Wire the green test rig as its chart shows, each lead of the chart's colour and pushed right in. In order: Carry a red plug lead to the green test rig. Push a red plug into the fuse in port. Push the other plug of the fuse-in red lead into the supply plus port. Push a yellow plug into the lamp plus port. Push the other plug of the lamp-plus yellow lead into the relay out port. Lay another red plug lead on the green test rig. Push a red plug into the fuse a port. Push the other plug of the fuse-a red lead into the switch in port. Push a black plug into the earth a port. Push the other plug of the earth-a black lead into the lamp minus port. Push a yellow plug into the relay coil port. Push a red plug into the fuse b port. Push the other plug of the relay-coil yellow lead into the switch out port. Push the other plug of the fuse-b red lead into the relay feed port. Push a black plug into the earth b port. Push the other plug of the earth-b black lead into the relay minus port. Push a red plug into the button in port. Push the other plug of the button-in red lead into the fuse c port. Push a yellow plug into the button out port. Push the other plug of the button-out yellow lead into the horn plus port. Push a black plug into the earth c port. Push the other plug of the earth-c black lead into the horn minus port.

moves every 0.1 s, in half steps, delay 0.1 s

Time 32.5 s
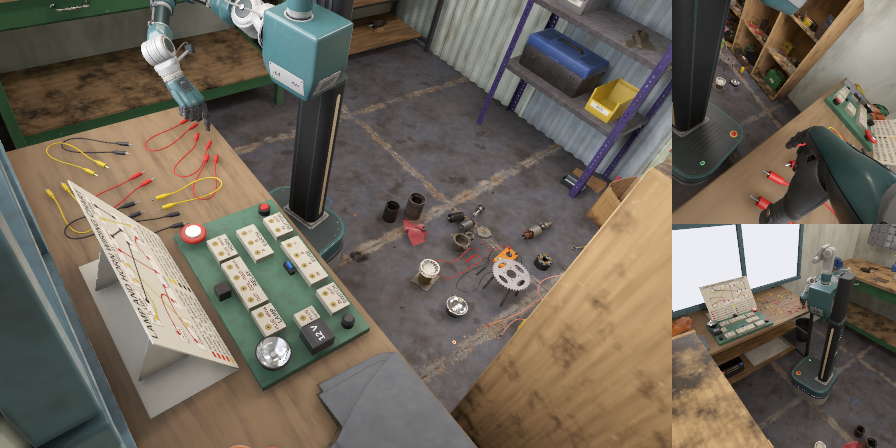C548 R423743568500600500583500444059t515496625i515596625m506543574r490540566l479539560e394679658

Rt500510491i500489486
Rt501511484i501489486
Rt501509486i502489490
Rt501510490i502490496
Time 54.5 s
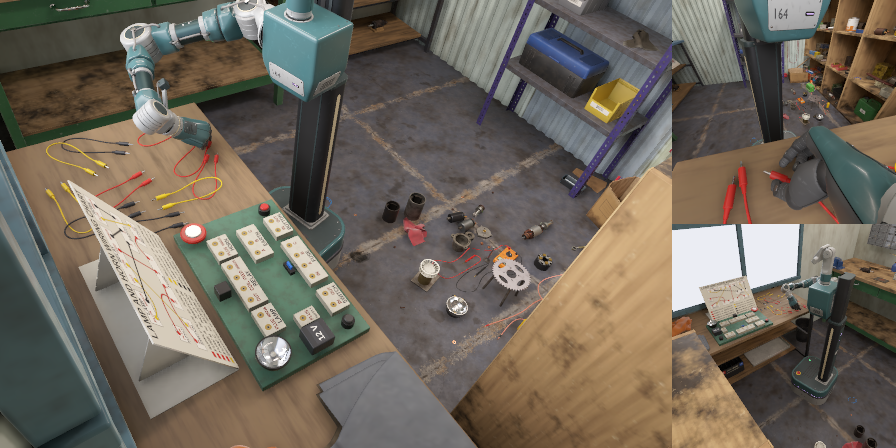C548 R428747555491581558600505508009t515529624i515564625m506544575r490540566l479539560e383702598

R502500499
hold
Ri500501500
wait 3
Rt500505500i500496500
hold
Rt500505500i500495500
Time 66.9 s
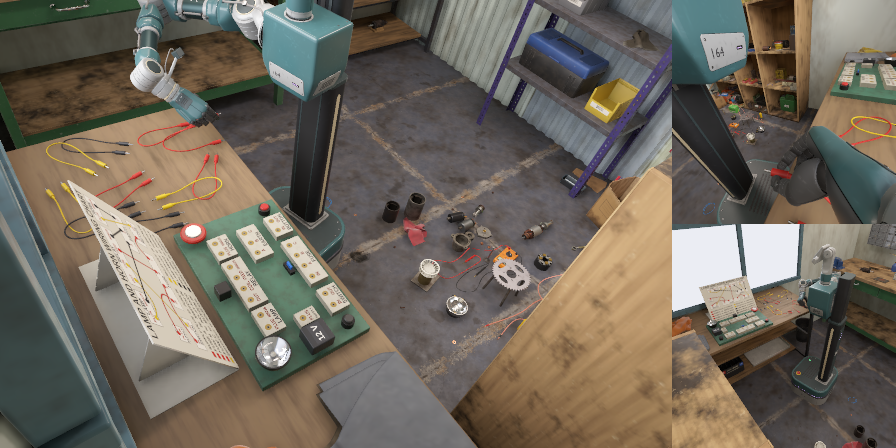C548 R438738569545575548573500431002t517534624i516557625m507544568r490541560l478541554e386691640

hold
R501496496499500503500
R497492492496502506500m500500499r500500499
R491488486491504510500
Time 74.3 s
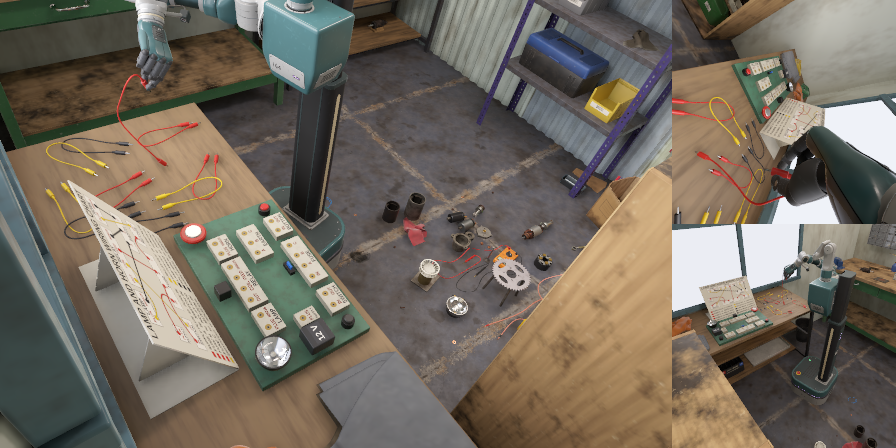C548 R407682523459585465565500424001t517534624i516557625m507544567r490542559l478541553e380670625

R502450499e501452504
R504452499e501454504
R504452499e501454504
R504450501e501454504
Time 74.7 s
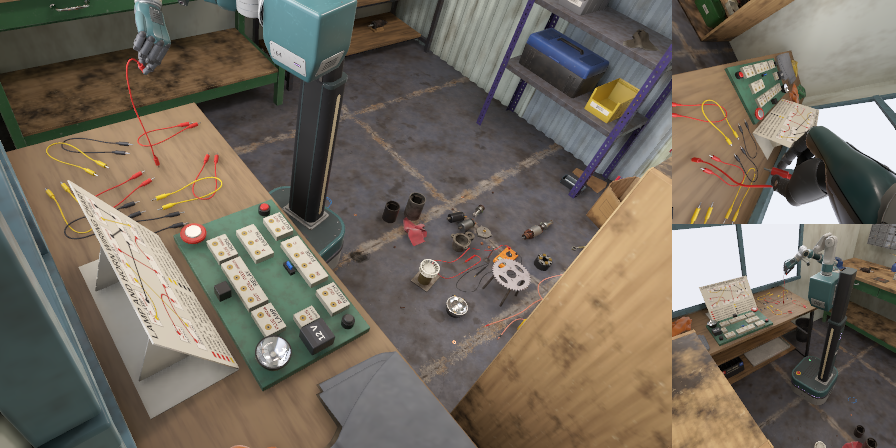C548 R407670523459585465565500424001t517534624i516557625m507544567r490542559l478541553e380658625

R503450501e502452506
R503452501e502452506
R503454501e502454506
R504460501e503456508
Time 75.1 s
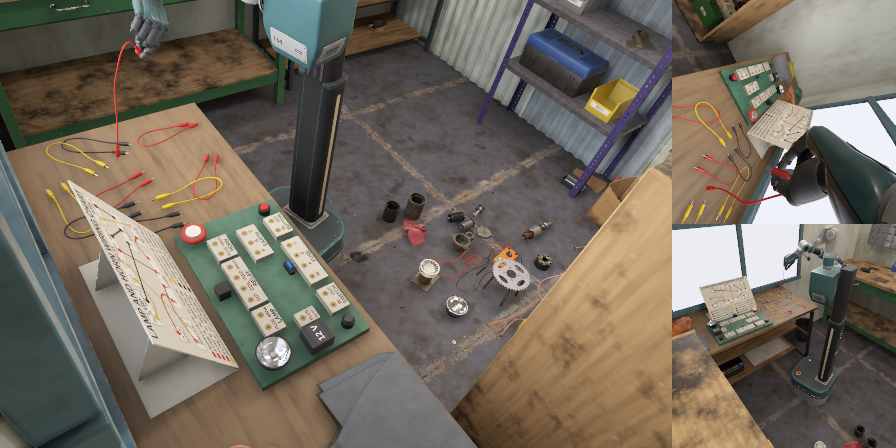C548 R407661523459585466565500424001t517534624i516557625m507544567r490542559l478541553e380650625

R504470499e501462510
R504486499
hold
hold
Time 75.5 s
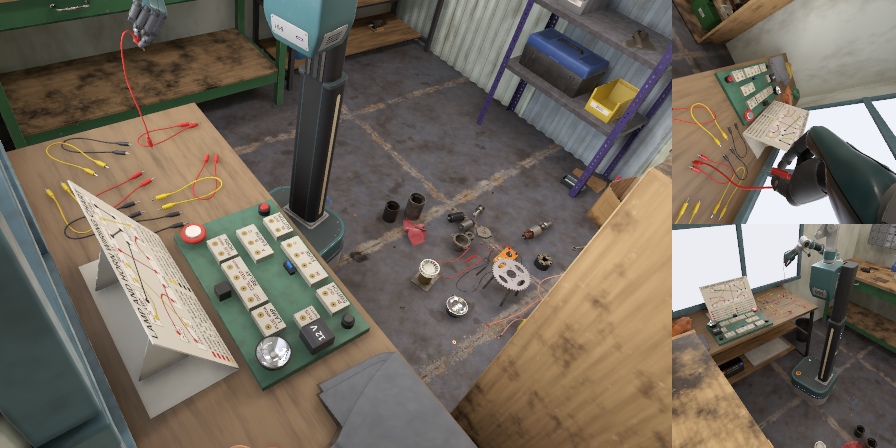C548 R407655523459585465565500424001t517534624i516557625m507544567r490542559l478541553e380643626

hold
R504496501
hold
hold
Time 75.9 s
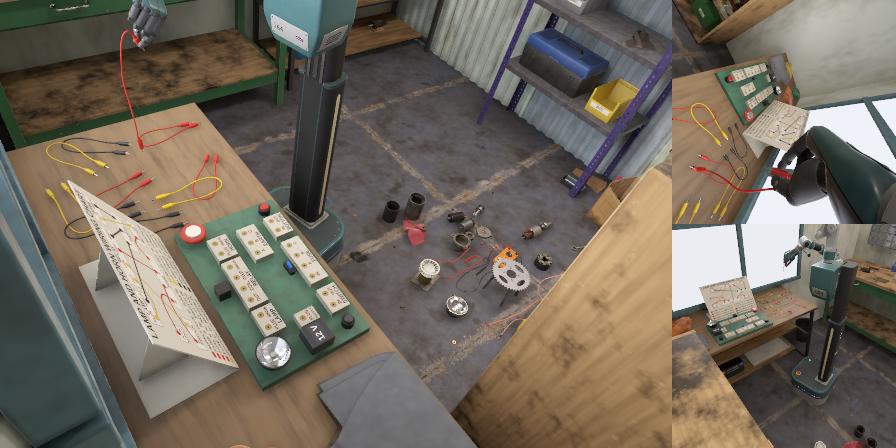C548 R407655523459585466565500424001t517534624i516557625m507544567r490542559l478541553e380643625

B501501503
B505504513
B511510528
B518516543
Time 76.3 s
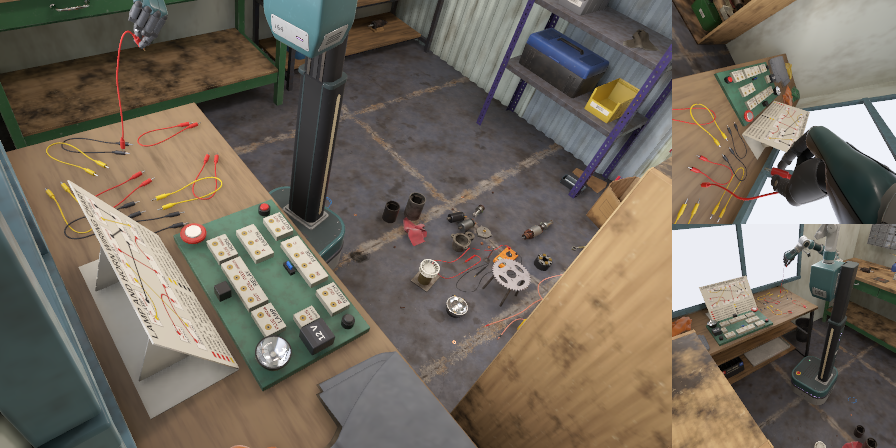C548 R408655522460585465566500425001t517534624i516557625m507544567r490542559l478541553e380643623

B523521557
B526524567
B528527573
B529528575
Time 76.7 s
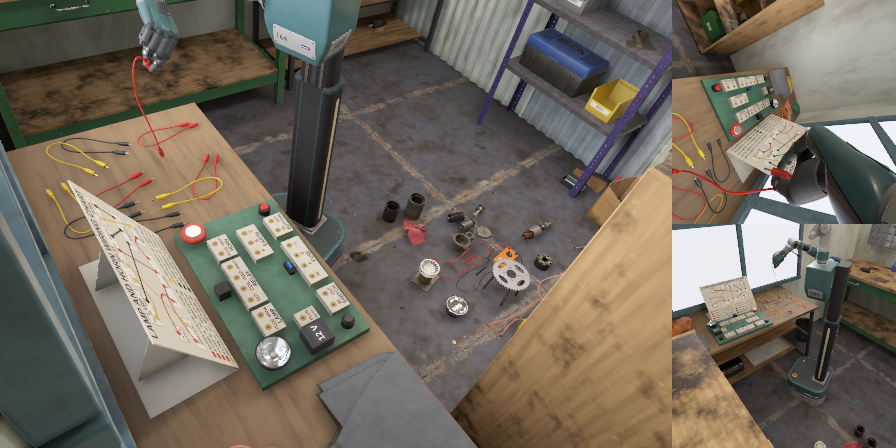C548 R421655496466585459577500436001t517534624i516557625m507544567r490542559l478541553e378643592

B528528574
B526525570
B524522562
B520518551
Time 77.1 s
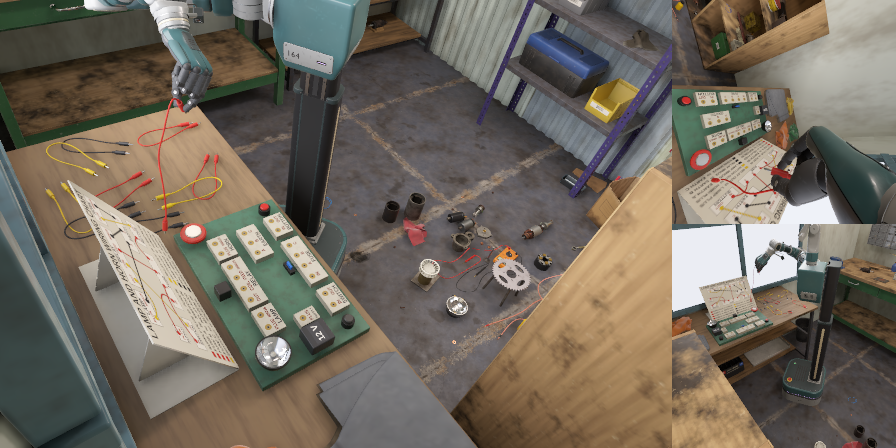C548 R445655464475585453588500453001t517534624i516557625m507544567r490542559l478541553e383643550

B514513536
B508507521
hold
hold
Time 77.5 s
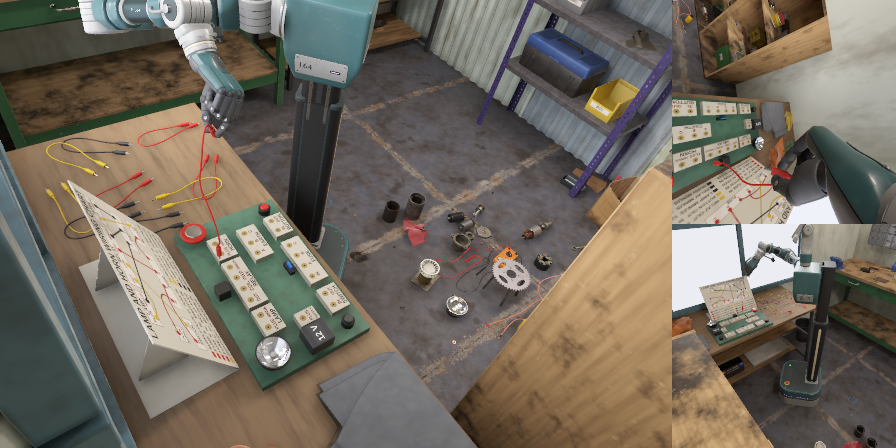C548 R461655449480585451593501464001t517534624i516557625m507544567r490542559l478541553e389643528

hold
hold
hold
hold
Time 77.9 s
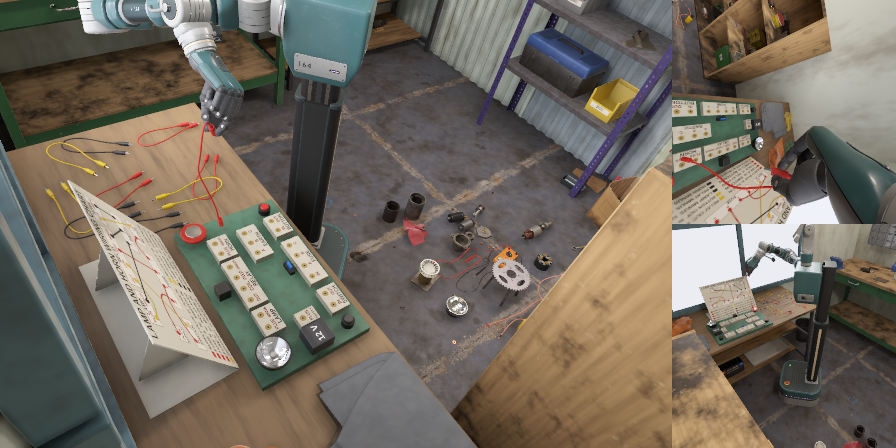C548 R461655450480585450593500464001t517534624i516557625m507544567r490542559l478541553e389643528

hold
hold
hold
hold
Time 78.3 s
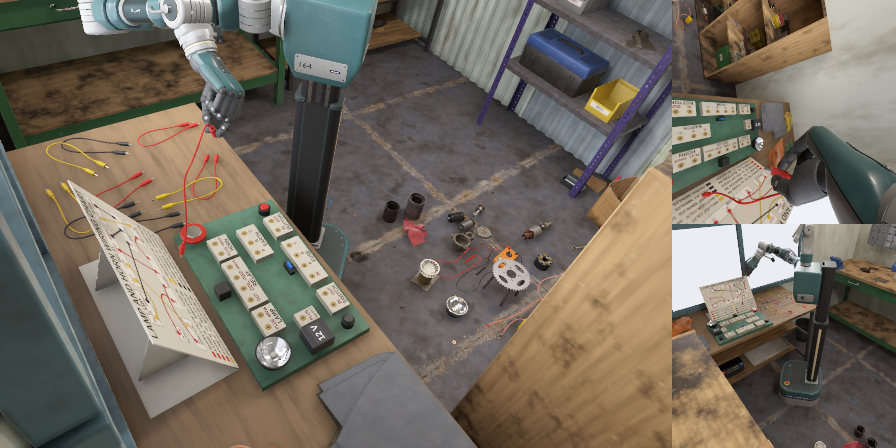C548 R461655450480585451593500464001t517534624i516557625m507544567r490542559l478541553e389643528

hold
hold
hold
hold
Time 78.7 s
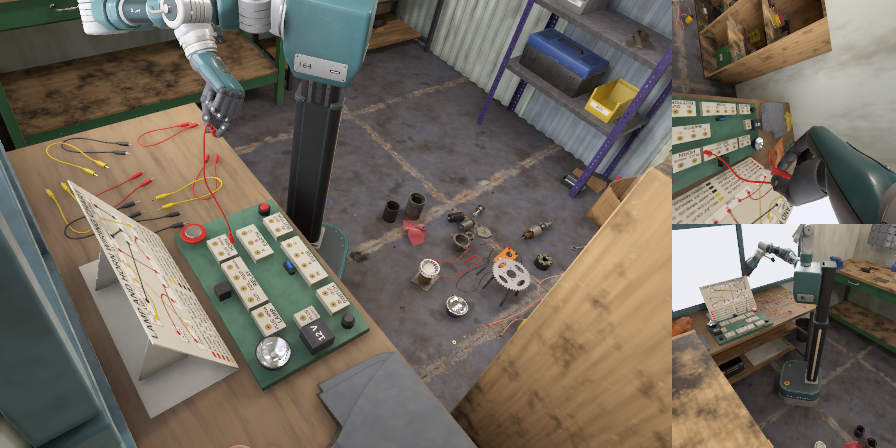C548 R461655450480585451593500464001t517534624i516557625m507544567r490542559l478541553e389643527

hold
hold
hold
hold
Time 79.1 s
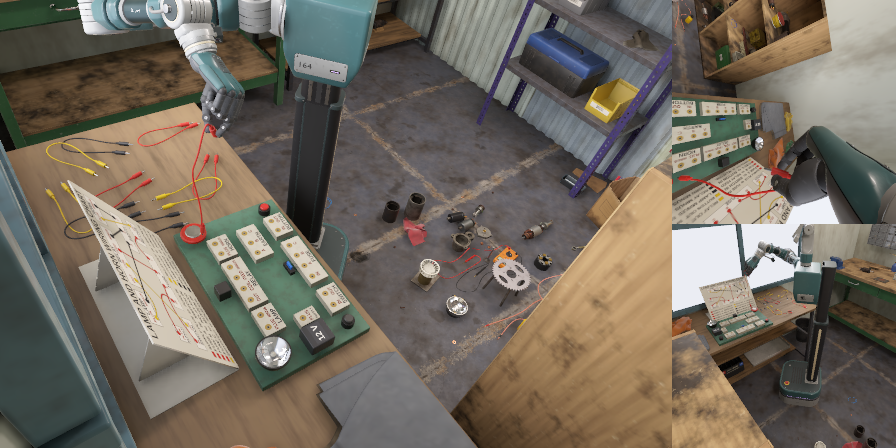C548 R461655450480585450593500464001t517534624i516557625m507544567r490542559l478541553e389643527

hold
hold
Rt499505499
hold
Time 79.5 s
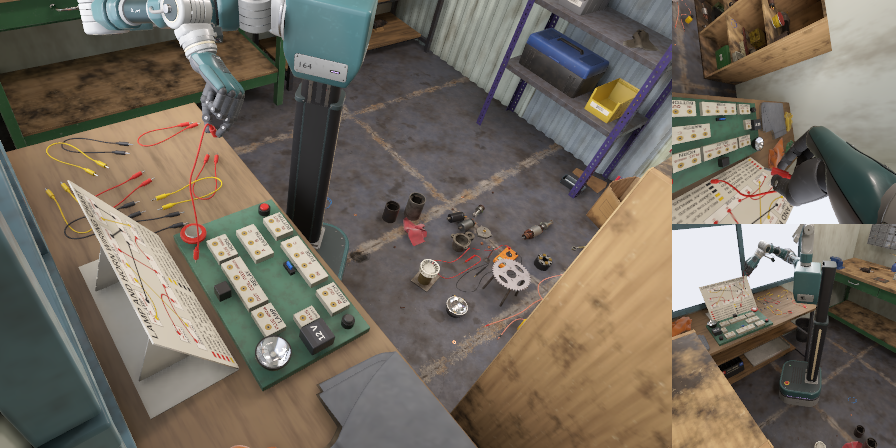C548 R461655450480585450593500464001t517534624i516557625m507544567r490542559l478541553e389643527

hold
hold
hold
hold
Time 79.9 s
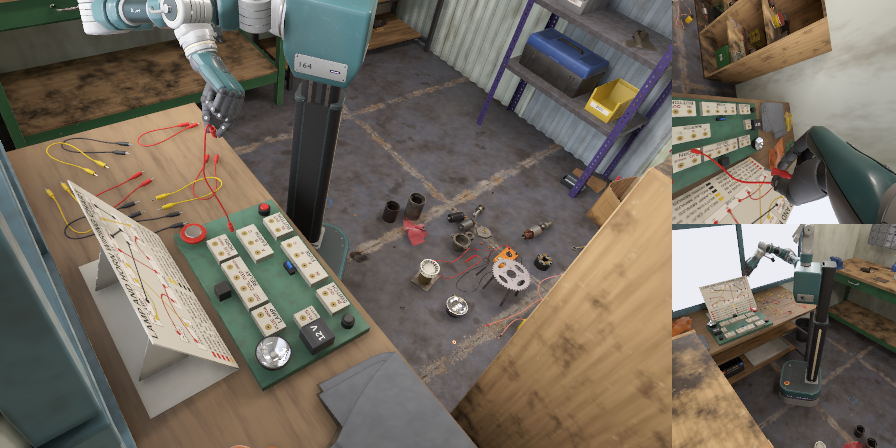C548 R461655450480585451593500464001t516534624i516557625m507544567r490542559l478541553e389643527

hold
hold
hold
hold
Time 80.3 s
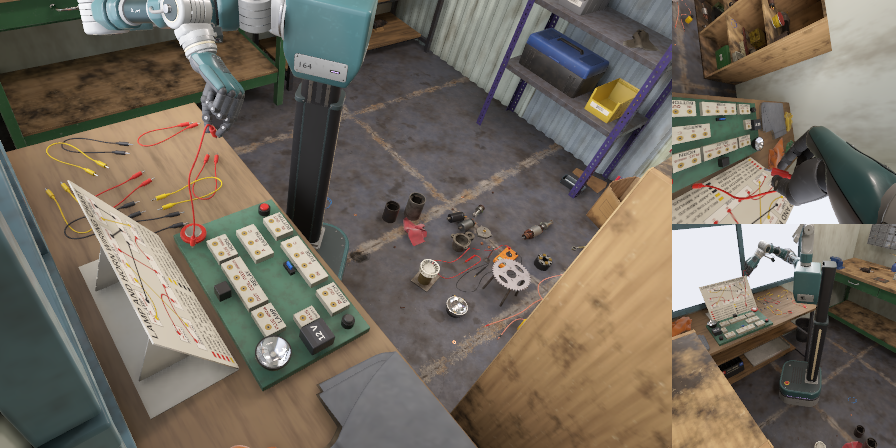C548 R461655450480585450593500464001t516534624i516557625m507544567r490542559l478541553e389643527

hold
hold
hold
hold
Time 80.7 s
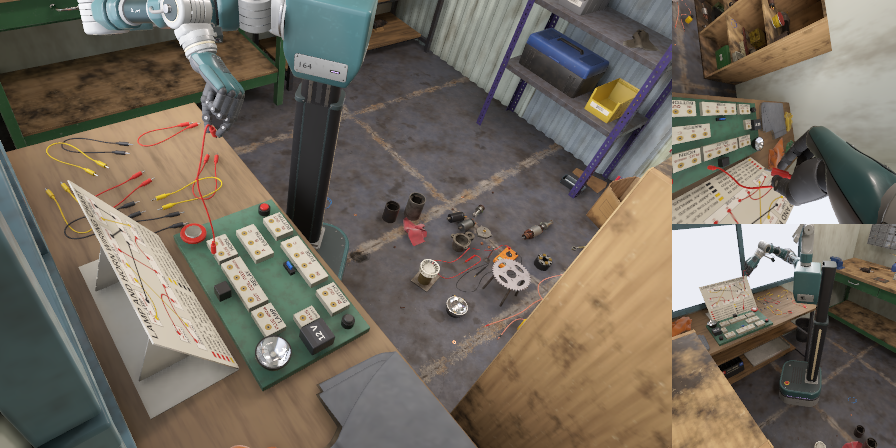C548 R461655450480585451593500464001t516534624i516557625m507544567r490542559l478541553e389643527

Rt501506499
hold
hold
hold
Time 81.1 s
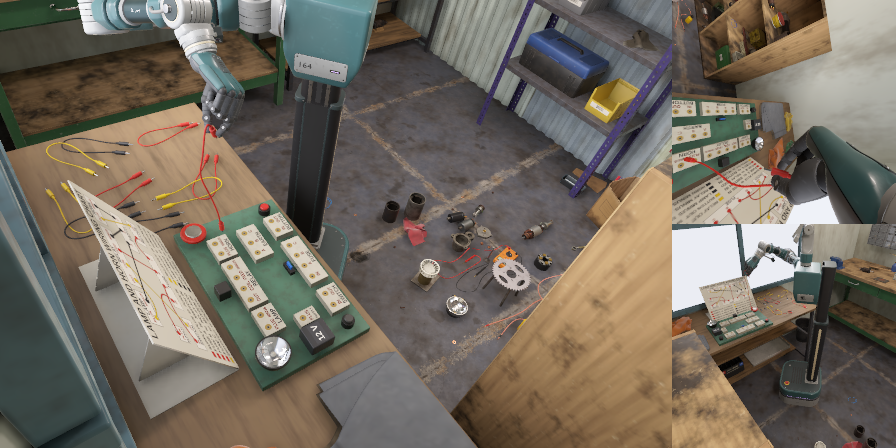C548 R461655450480585451593500464001t517534625i516557625m507544567r490542559l478541553e389643527

hold
hold
hold
hold
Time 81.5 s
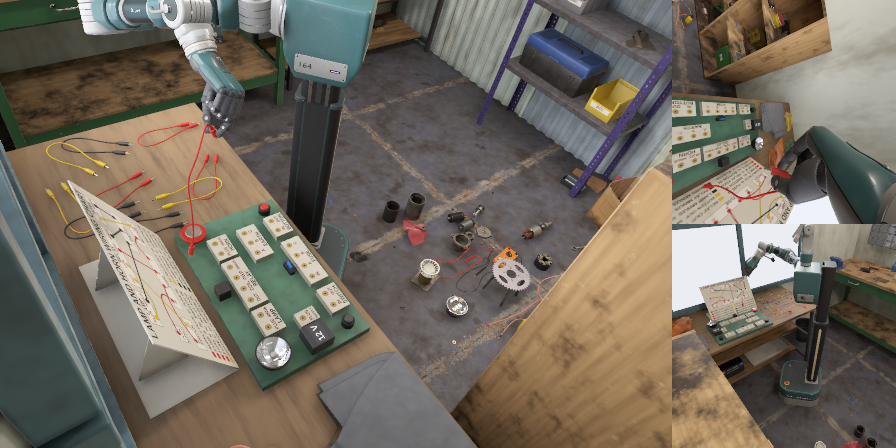C548 R461655450480585451593500464001t517535625i516557625m507544567r490542559l478541553e389643527

hold
hold
hold
hold
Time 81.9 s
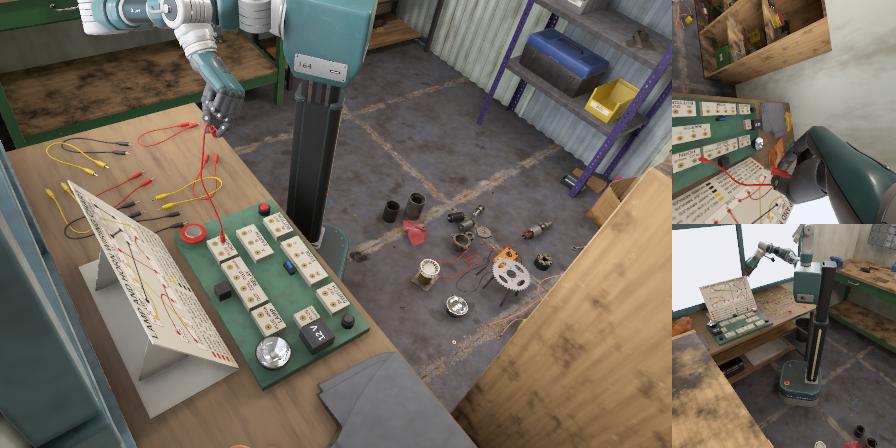C548 R461655450480585451593500464001t517535625i516557625m507544567r490542559l478541553e389643527

hold
hold
hold
hold
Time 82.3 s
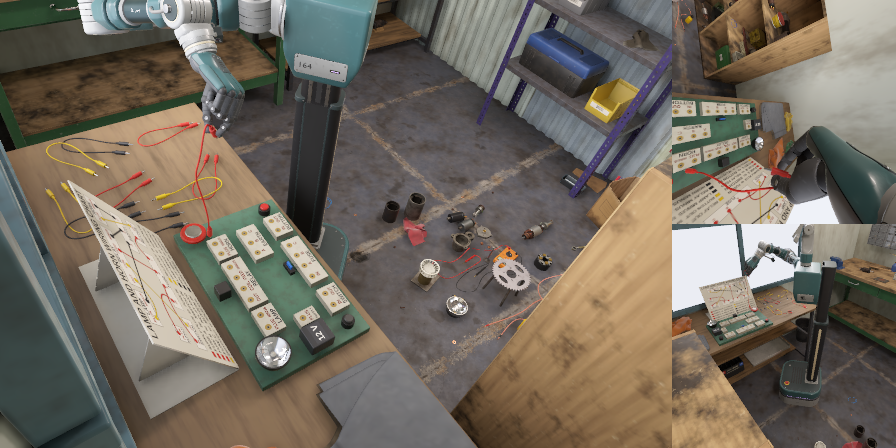C548 R461655450480585450593500464001t517535625i516557625m507544567r490542559l478541553e389643527

hold
hold
hold
hold
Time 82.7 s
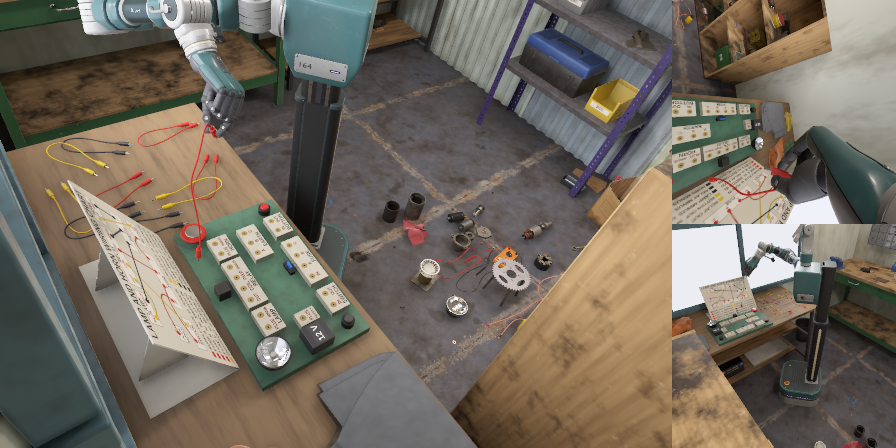C548 R461655450480585451593500464001t517535625i516557625m507544567r490542559l478541553e389643527

hold
hold
hold
hold
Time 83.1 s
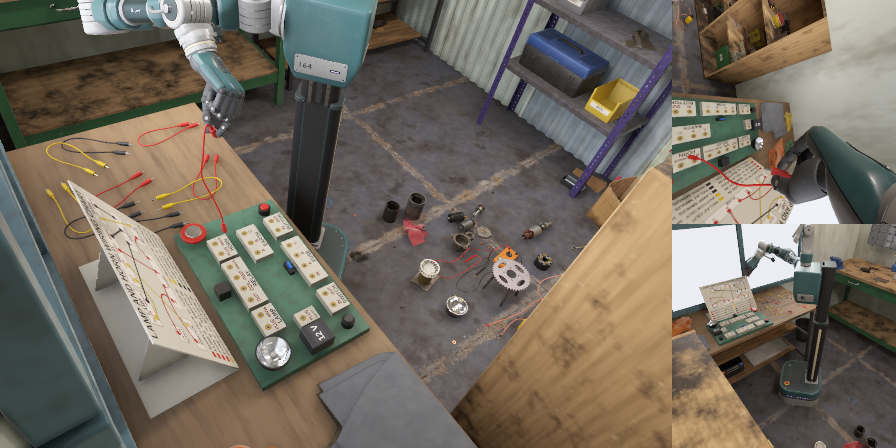C548 R461655450480585450593500464001t517535625i516557625m507544567r490542559l478541553e389643527

hold
hold
hold
hold
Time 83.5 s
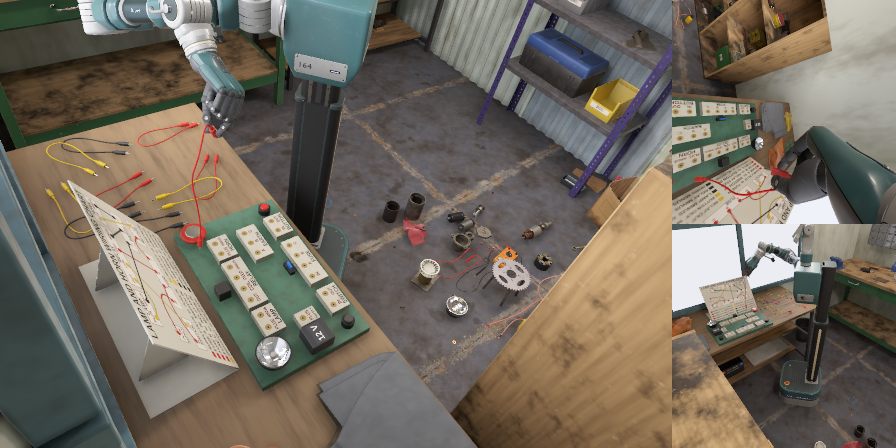C548 R461655450480585451593500464001t517535625i516557625m507544567r490542559l478541553e389643527

hold
hold
hold
hold
